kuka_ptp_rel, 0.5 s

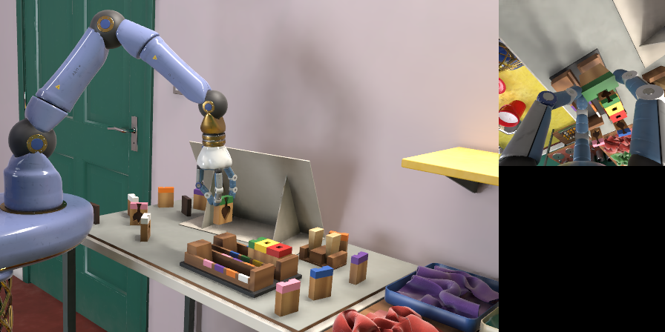R joints 16 28 -34 106 25 49 -3, 404 -307 176, 8 -1 -100, 50 -86 5, 35, tips 0 -7 146, 52 30 148, -7 4 146. Torso joints 574. Base. Camera -631 -1349 574, 73 65 -20, 68 -74 6

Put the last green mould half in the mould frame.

PTP_REL {A1 10.93, A2 10.86, A3 3.08, A4 -12.98, A5 4.05, A6 3.22, A7 -6.69}
GRIP(19.9)
